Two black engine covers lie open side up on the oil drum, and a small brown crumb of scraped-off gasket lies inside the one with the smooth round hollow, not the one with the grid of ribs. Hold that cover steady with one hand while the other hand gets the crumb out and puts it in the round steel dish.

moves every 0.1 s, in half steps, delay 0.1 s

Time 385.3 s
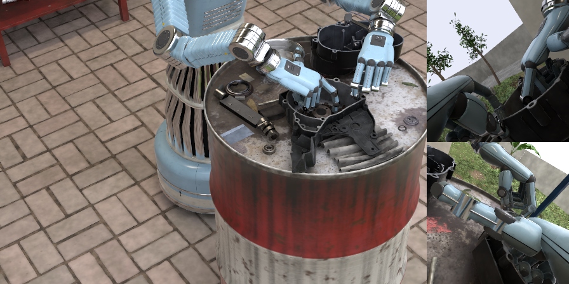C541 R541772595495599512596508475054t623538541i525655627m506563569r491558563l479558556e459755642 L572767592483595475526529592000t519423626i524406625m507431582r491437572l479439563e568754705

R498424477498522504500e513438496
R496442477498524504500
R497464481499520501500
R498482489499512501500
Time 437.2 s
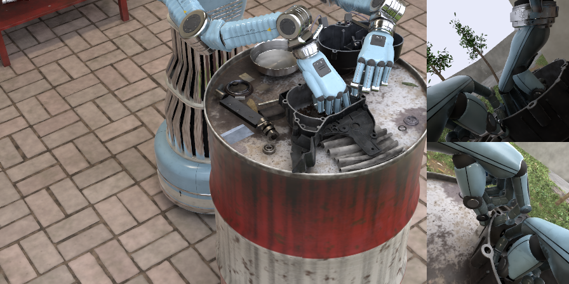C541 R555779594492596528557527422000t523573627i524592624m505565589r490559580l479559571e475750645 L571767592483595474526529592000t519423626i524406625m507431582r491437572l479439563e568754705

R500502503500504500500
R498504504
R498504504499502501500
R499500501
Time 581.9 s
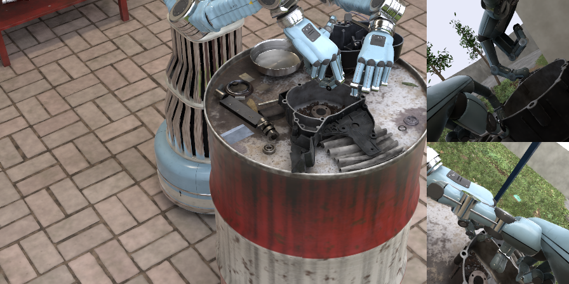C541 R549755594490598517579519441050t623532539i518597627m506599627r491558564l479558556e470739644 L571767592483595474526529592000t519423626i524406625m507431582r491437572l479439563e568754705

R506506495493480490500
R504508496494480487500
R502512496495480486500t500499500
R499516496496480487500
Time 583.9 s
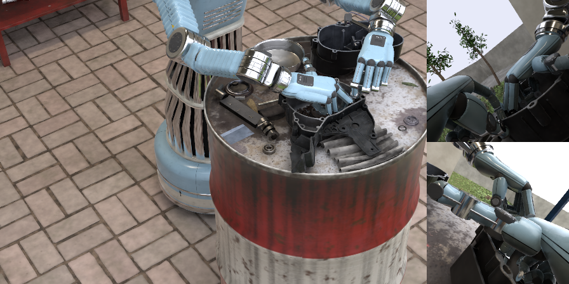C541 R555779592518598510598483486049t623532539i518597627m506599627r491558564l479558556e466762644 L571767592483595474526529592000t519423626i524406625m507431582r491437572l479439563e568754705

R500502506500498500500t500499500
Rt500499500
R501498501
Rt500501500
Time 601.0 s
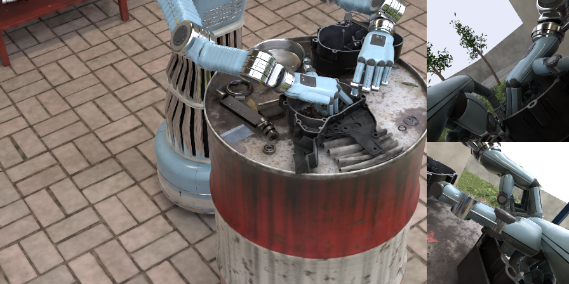C541 R555780593508599512599493492042t623538541i518595627m506598627r491558564l479558556e472753645 L572767592483595474526529592000t519423626i524406625m507431582r491437572l479439563e568754705

R503500500500500518500m501494498
R503500500500498518500m501491497
R500500500501498516500m500490496
Rm500489495
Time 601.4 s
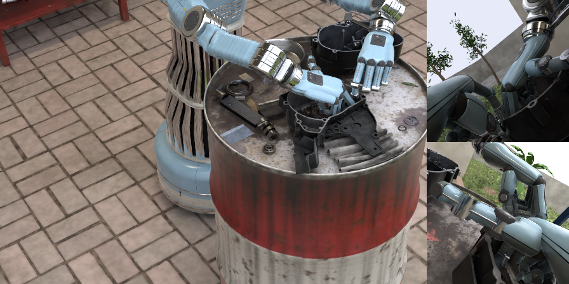C541 R555780592496599513600504493042t623538541i519595627m506598627r491558564l479558556e481742648 L572767592483595474526529592000t519423626i524406625m507431582r491437572l479439563e568754705

R500500503
Rm500489495
hold
hold
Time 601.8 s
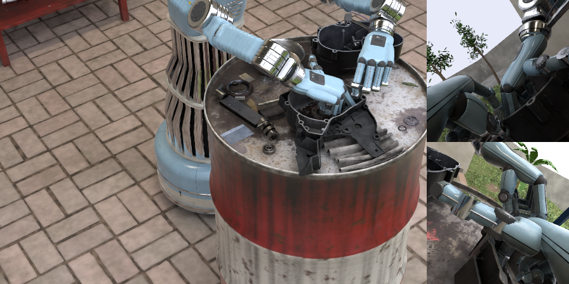C541 R555780592495599513600506493041t623538541i519593626m506597626r491558564l479558556e482742648 L572767592483595474526530592000t519423627i524406625m507431582r491437572l479439563e568754705

R499500501499500499500
R499500501498500491500
R499500501498500489500m500489495
R497498503498502489500m500490496
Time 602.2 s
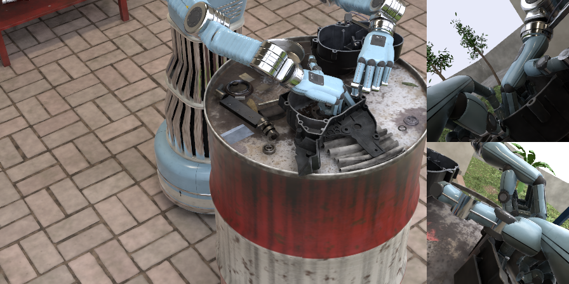C541 R555780592500599512600501492040t623538541i519593626m506595625r491558564l479558556e476748646 L571766592482595474526530592000t519423626i524406625m507431582r491437572l479439563e568754705

R499496501498502489500m500491497
R499496501499500487500m500492498
R499496501501500486500m500494500
R497494500499502487500m500499501
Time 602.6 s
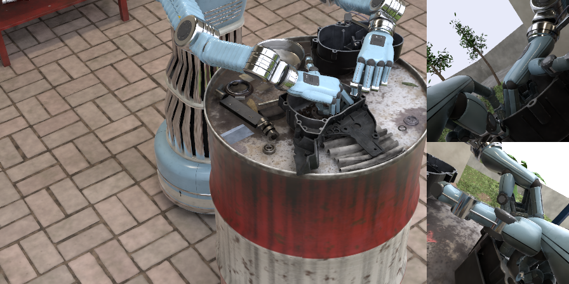C541 R555779592510599511599491492038t623538541i519591626m506594625r491558564l479558556e470755645 L571767592483595474526529592000t519423626i524406625m507431582r491437572l479439563e568754705

Rm500500501
R500498500500500497500
R501500501m500499499
hold
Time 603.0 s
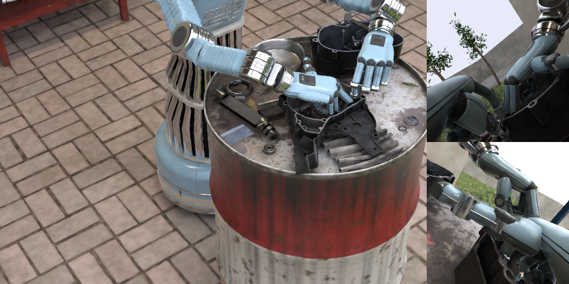C541 R555779592514598511599487491041t623538541i519594627m506597627r491558564l479558556e469757644 L571767592483595474526529592000t519423626i524406625m507431582r491437572l479439563e568754705

L499500501
hold
R500496500499502493500
R497492500498502483500
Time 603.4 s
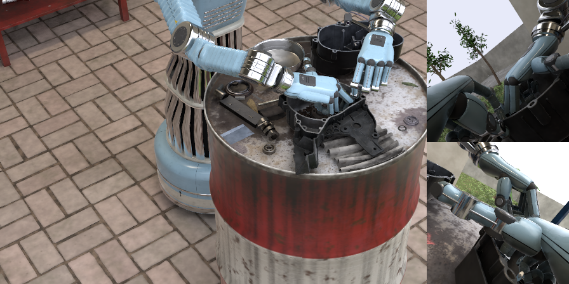C541 R555779592515598511599486491042t623538541i518595627m505597627r491558564l479558556e468758644 L571767592483595474526530592000t519423626i524406625m507431582r491437572l479439563e568754705

R495486497498502477500
R493480498498502477500 L501500501
R490476498498504489500 L501500501
R486470499500504503500
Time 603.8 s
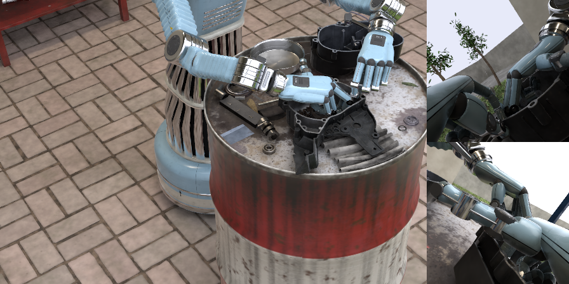C541 R554776591529595510595472489042t623538541i518594627m505597626r491558564l479558556e462765645 L571766592483595474526530592000t519423626i524406625m507431582r491437572l479439563e568754705

R486470499501506513500
R490474498502510517500
R493472498502512517500
R496472498501512516500
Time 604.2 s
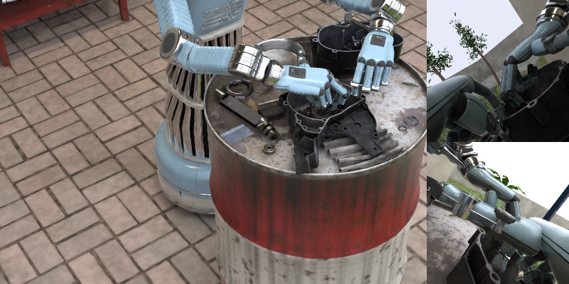C541 R552770591521597509597481482042t623538541i518595627m505597627r491558564l479558556e461759643 L571767592483595474526529592000t519423626i524406625m507431582r491437572l479439563e568754705

R497472500501512516500
R499474501502512514500
R499478501501514513500
R500482503501516513500
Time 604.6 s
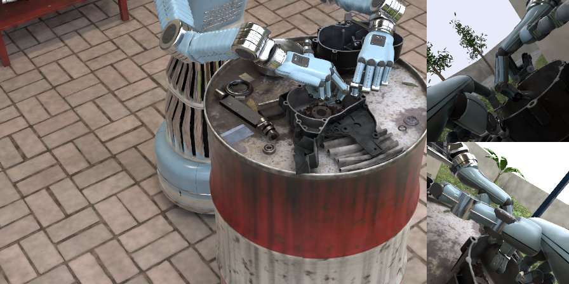C541 R551765590511599509596492473042t623538541i518595627m505597627r491558564l479558556e462753642 L571767592483595474526529592000t519423626i524406625m507431582r491437572l479439563e568754705

R503482503502516511500
R503484503502516509500
R501484504502516509500
R500484503502516511500
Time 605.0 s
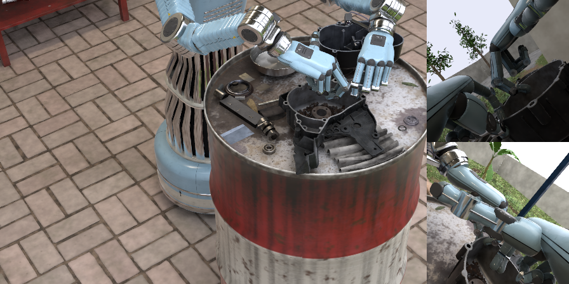C541 R551761591504599509592500461042t623538541i518595627m505597627r491558564l479558556e464749642 L571767592483595474526529592000t519423626i524406625m507431582r491437572l479439563e568754705

R500484503502516511500
R501486504501516510500
R501488504504516510500
R500490503504514510500
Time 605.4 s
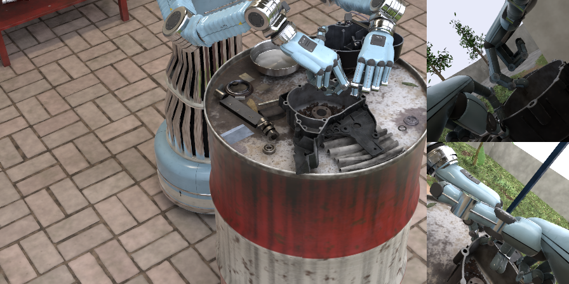C541 R550758592497599511586508450042t623538541i518595627m505597627r491558564l479558556e466744643 L571767592483595474526529592000t519423626i524406625m507431582r491437572l479439563e568754705

R500492503504514510500
R500494503505516512500
R500494503507516510500
R499496501505516509500
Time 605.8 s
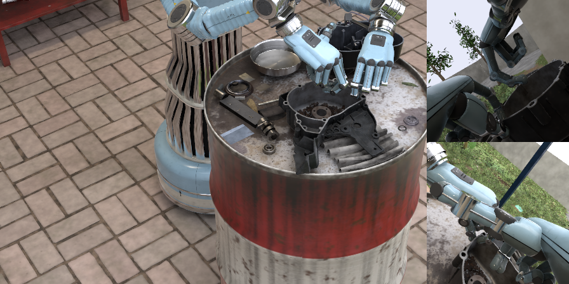C541 R550757592491598516579517441042t623538541i518595627m505597627r491558564l479558556e471739644 L572767592483595474526529592000t519423626i524406625m507431582r491437572l479439563e568754705

R499496501504516510500
R500494503504516510500
R500494503504514510500
R499494501505514509500
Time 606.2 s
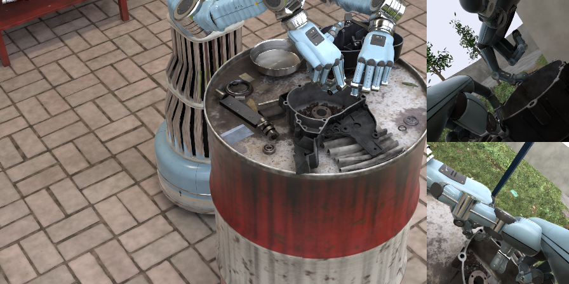C541 R550756592485597522568526432042t623538541i518595627m505597627r491558564l479558556e475735646 L571767592483595474526529592000t519423626i524406625m507431582r491437572l479439563e568754705

R500496503504510507500
hold
hold
hold
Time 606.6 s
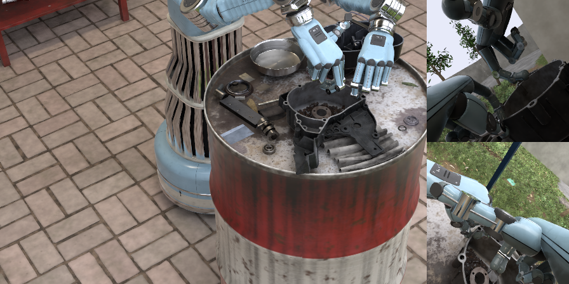C541 R549755593483596524564529429042t623538541i518595627m505597627r491558564l479558556e478733647 L572767592483595474526529592000t519423626i524406625m507431582r491437572l479439563e568754705

Rm500498499
hold
hold
Rm500499500
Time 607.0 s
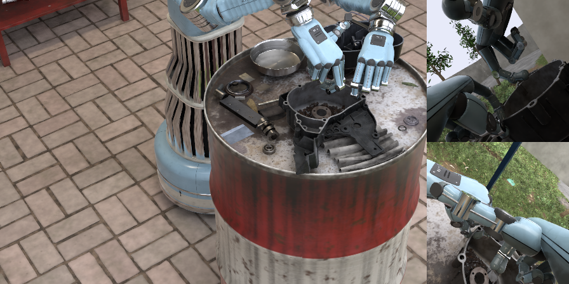C541 R549755593483596524564529429042t623538541i518595627m505598626r491558564l479558556e478733647 L572767592483595474526529592000t519423626i524406625m507431582r491437572l479439563e568754705

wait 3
Rm501496499
hold
hold
Rt499506511i502502500m501499501
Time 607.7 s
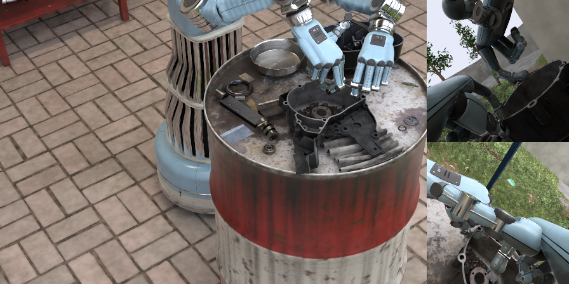C541 R549755593483596524565529429042t623538541i518595627m505598627r491558564l479558556e478733647 L572767592483595474526529592000t519423626i524406625m507431582r491437572l479439563e568754705

hold
Rt499513513
Rt497514513i502502501
Rt495517513
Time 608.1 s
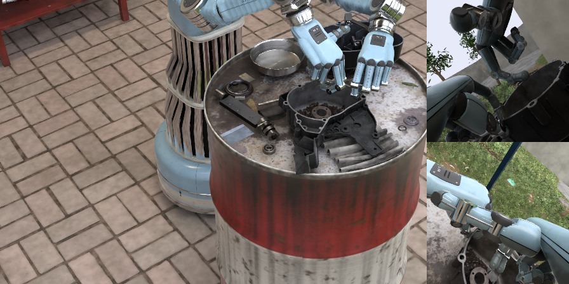C541 R549755593483596524565529429031t622549555i520596627m506598628r491558564l479558556e478733647 L572767592483595474526529592000t519423626i524406625m507431582r491437572l479439563e568754705

Rt493518512
Rt492518511i502501500
Rt492514510i502500500
Rt493510509i502500500
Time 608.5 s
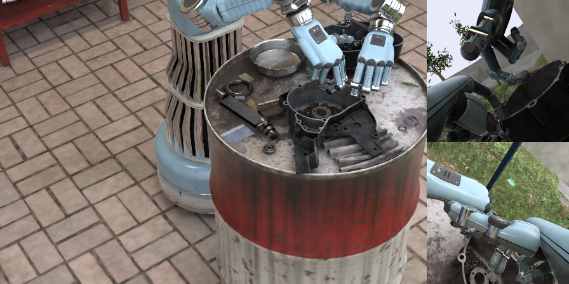C541 R549755593483596524565529429013t614568569i523598627m506597628r491558564l479558556e478733647 L572767592483595474526529592000t519423626i524406625m507431582r491437572l479439563e568754705

Rt493510508i502500500
Rt492509508
Rt492509507
Rt491510507
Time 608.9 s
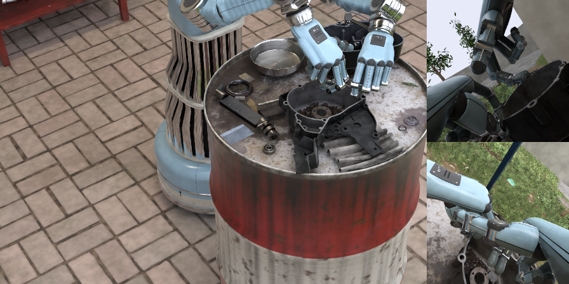C541 R549755593483596524565529429001t605580579i525597627m506597628r491558563l480558556e478733647 L572767592483595474526529592000t519423626i524406625m507431582r491437572l479439563e568754705

Rt492508506
Rt492508506
Rt491509505
Rt491509504
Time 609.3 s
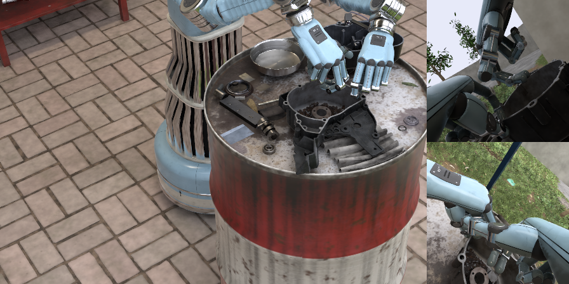C541 R549755593483596524565529429000t595590587i525597627m506597628r491558563l480558556e478733647 L572767592483595474526529592000t519423626i524406625m507431582r491437572l479439563e568754705

Rt490510503
Rt490510502
Rt490509502
Rt492506502
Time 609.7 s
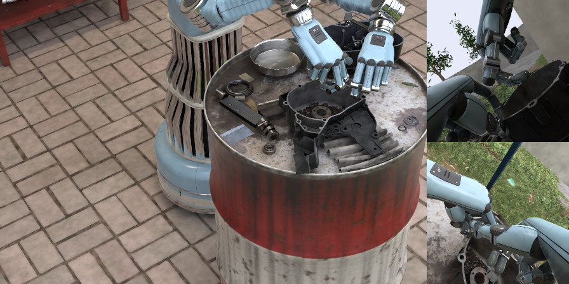C541 R549755593483596524565529429000t582603592i525597627m506597628r491558563l479558556e478733647 L572767592483595474526529592000t519423626i524406625m507431582r491437572l479439563e568754705

Rt494503503
Rt495500504
Rt496499504
Rt496499504
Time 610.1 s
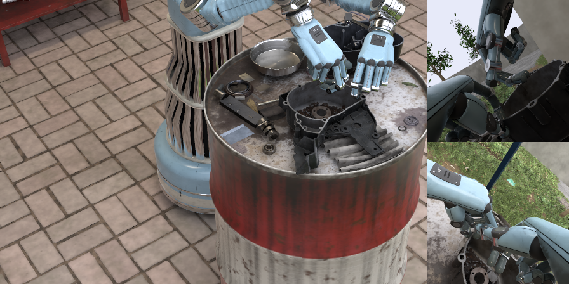C541 R549755593483596524565529429000t575606595i525597627m506597628r491558563l479558556e478733647 L572767592483595474526529592000t519423626i524406625m507431582r491437572l479439563e568754705

Rt496499504
Rt496499504
Rt495499504
Rt495499503
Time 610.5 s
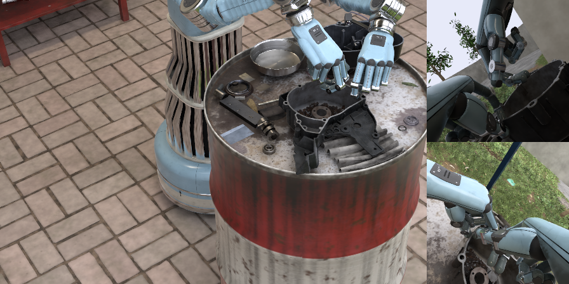C541 R549755593483596524565529429000t570604600i525597627m506597628r491558563l479558556e478733647 L572767592483595474526529592000t519423626i524406625m507431582r491437572l479439563e568754705

Rt495500503
Rt495500503
Rt495500503
hold
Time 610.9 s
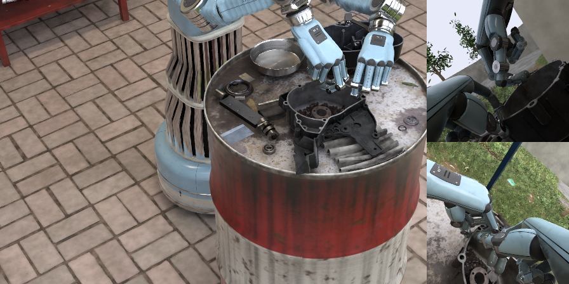C541 R549755593483596524565529429000t564604604i525597627m506597628r491558563l479558556e478733647 L572767592483595474526529592000t519423626i524406625m507431582r491437572l479439563e568754705

hold
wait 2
Rt492508497
Rt489515490
Rt489515490
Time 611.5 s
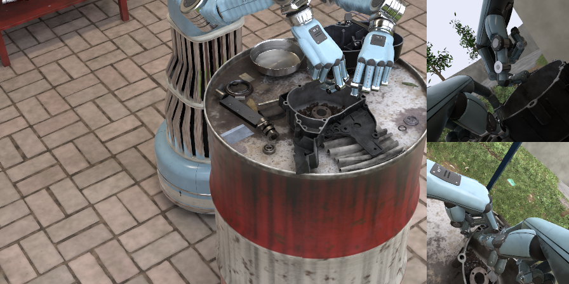C541 R549755593483596524565529429000t557607605i525597627m506597628r491558563l479558556e478733647 L572767592483595474526529592000t519423626i524406625m507431582r491437572l479439563e568754705

Rt492510492
Rt494504497
Rt496501500
hold
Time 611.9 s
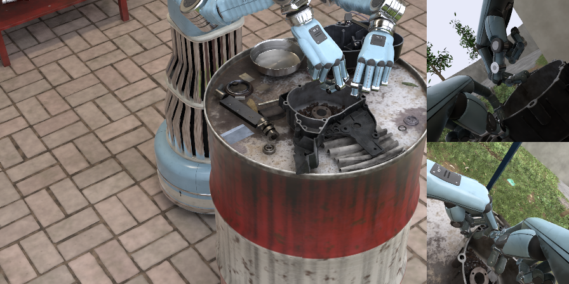C541 R549755593483596524565529429000t547620596i525597627m506597628r491558563l479558556e478733647 L572767592483595474526529592000t519423626i524406625m507431582r491437572l479439563e568754705

hold
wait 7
Rt496500501
hold
Rt496500501
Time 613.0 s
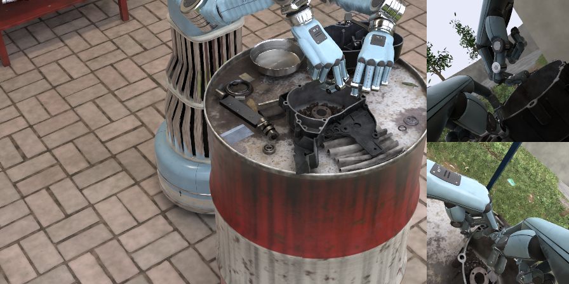C541 R549755593483596524565529429000t543620597i525597627m506597628r491558563l479558556e478733647 L572767592483595474526529592000t519423626i524406625m507431582r491437572l479439563e568754705

Rt496500501
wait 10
Rt496503497
hold
Rt496503497
Rt496502498
Ri501499500
Rt496502498
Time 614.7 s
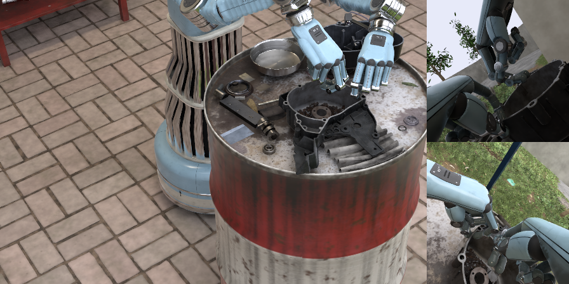C541 R549755593483596524565529429000t537620598i523598628m506597628r491558563l479558556e478733647 L572767592483595474526529592000t519423626i524406625m507431582r491437572l479439563e568754705

hold
Rt496502498
hold
hold
hold
hold
hold
hold
hold
Rt496503498
Rt496504497
hold
Rt496503497
hold
hold
Rt496503497
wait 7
Rt505497503
hold
Rt505497502
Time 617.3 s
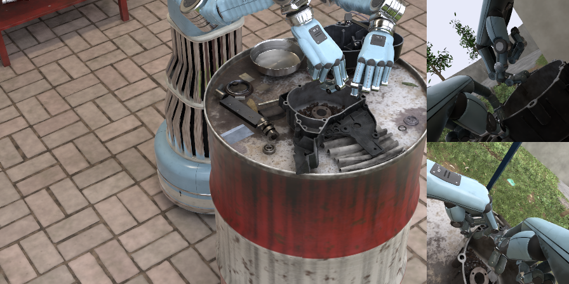C541 R549755593483596524565529429000t541619600i524597628m506597628r491558563l479558556e478733647 L572767592483595474526529592000t519423626i524406625m507431582r491437572l479439563e568754705

Rt505498500
hold
Rt504499499
Rt504500499
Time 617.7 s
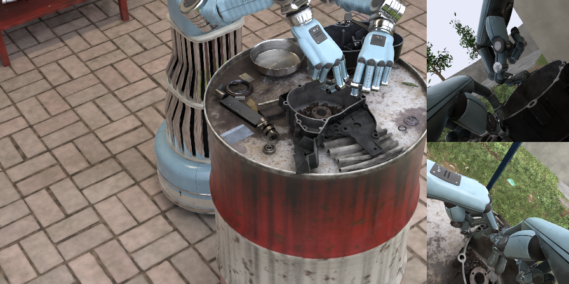C541 R549755593483596524565529429000t545618599i525597628m506597628r491558563l479558556e478733647 L572767592483595474526529592000t519423626i524406625m507431582r491437572l479439563e568754705

Rt504500499
Rt504500499
hold
hold
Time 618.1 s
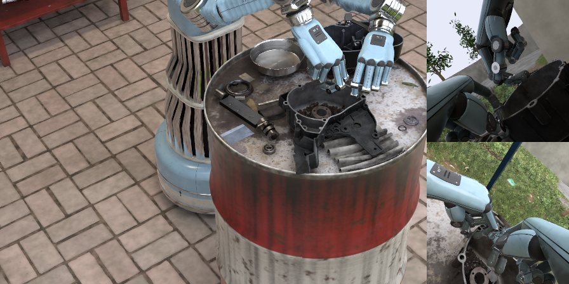C541 R549755593483596524565529429000t550618597i525597628m506597628r491558563l479558556e478733647 L572767592483595474526529592000t519423626i524406625m507431582r491437572l479439563e568754705

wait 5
Rt485479521i494501500m500473463r500503506l501503506
R499498501t469468527i493502500m500472459
Rt473468524m501480466
Rt483477512m501496485r500501502
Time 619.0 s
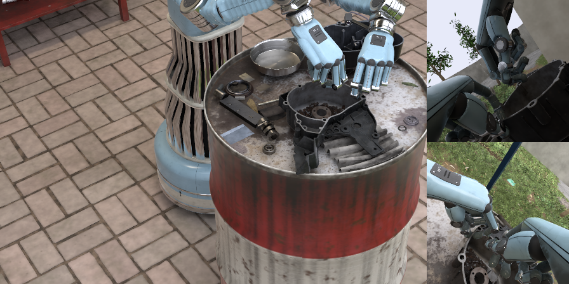C541 R549755593483596524564529429000t531595619i519598628m506571592r491561569l479560561e477733647 L572767592483595474526529592000t519423626i524406625m507431582r491437572l479439563e568754705

Rt495488505i499500500m501499493r500501502
Rt495495502l501500501
Rt501502499m500500501r500500499l501500499
Rt501502499m500500501r500500499
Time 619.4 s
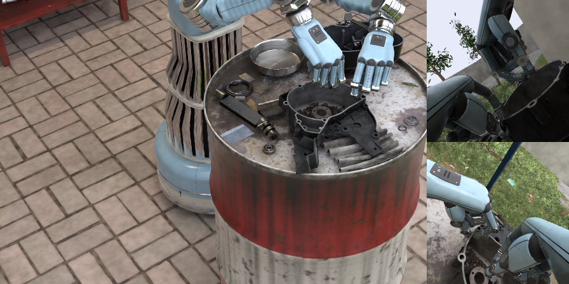C541 R549755593483596524564529429000t521580626i518599628m507570583r491562571l479560563e477733647 L572767592483595474526529592000t519423626i524406625m507431582r491437572l479439563e568754705

Rt501502499
Rt501502499m500500501r500500499
Rt501502499
Rt501502499l500500499
Rt501502499r500500499
Rt501502499
Rt501502499m500500501l501500499
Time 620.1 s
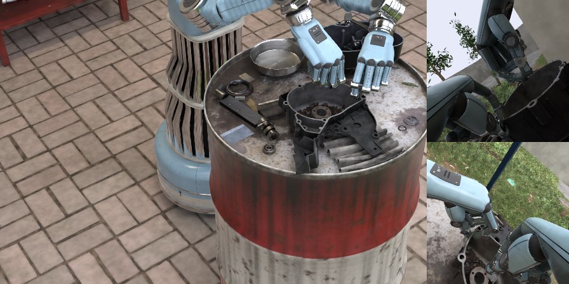C541 R549755593483596524565529429000t525586623i518599628m507569585r491562568l479560560e477733647 L572767592483595474526529592000t519423626i524406625m507431582r491437572l479439563e568754705

Rt501502499r500500499
Rt501502499
Rt501502499
Rt501502499m500500501r500500499
Rt501502499
Rt501502499
Rt501502499m500500501
Rt501502499
Rt501502499
Rt501502499m500500501
Rt501502499
Rt501502499
Rt501502499m500500501
Rt501502499
Rt507513491m498504507r499497496l501498497
Rt507513491m498504507
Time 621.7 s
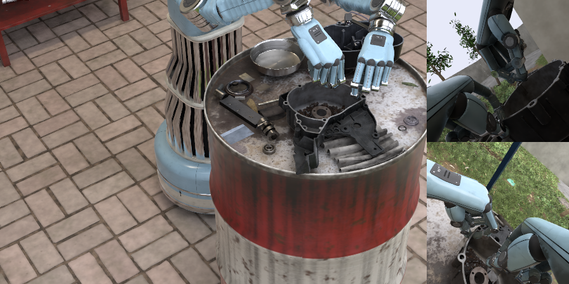C541 R549755593483596524565529429000t529591621i518599628m508569588r491561567l479560560e477733647 L572767592483595474526529592000t519423626i524406625m507431582r491437572l479439563e568754705

Rt507512491m498505507l501498497
Rt506510493m499505507r499499498
Rt505508493m499506507
Rt505508493m499506507
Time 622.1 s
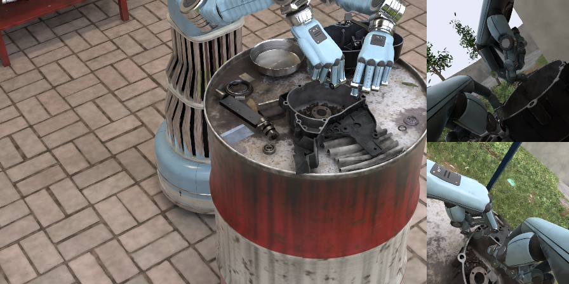C541 R549755593483596524565529429000t538607610i518601628m506573596r491558563l479558556e477733647 L572767592483595474526529592000t519423626i524406625m507431582r491437572l479439563e568754705

Rt504509491m500506507
Rt503501499m500507507
Rt505499500m500507507
Rt505497502m500507507
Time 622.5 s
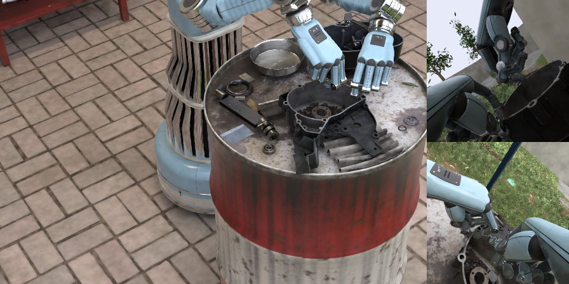C541 R549755593483596524565529429000t544613604i518601628m505578605r491558563l479558556e477733647 L571767592483595474526529592000t519423626i524406625m507431582r491437572l479439563e568754705

Rt504500498m500508506
Rt504501496m500508506
Rt504501497m500508506
Rt504501497
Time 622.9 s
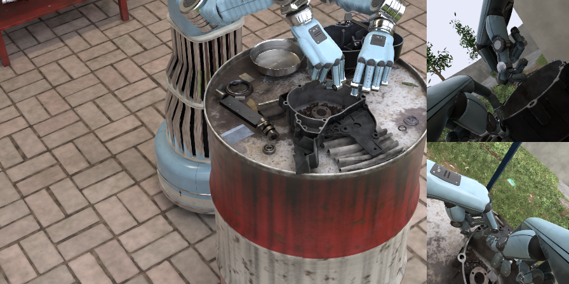C541 R549755593483596524565529429000t549613602i518600628m505585611r491558563l479558556e477733647 L572767592483595474526529592000t519423626i524406625m507431582r491437572l479439563e568754705

Rt504500498m501506505
Rt504500498m501505505
hold
Rm501504504
